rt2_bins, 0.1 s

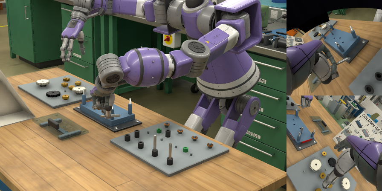R 475 -268 162, 0 0 -100, 90 43 0, 96, tips 15 -12 123, 24 105 124, 6 106 125, -10 40 66. L 608 133 65, 1 0 -100, 32 95 0, 0, tips 17 -37 106, 19 -53 108, 7 -45 63, -10 -43 55. Base. Camera 1408 1311 662, -59 -73 -34, -78 63 1

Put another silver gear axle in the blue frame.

0 128 128 128 128 128 128 0 128 128 128 128 128 128 128 128 128 128 128 128 129 128 136 128 128 128 254 128 128 128 128 128 128 128 128 128 128 128 128 128 128 128
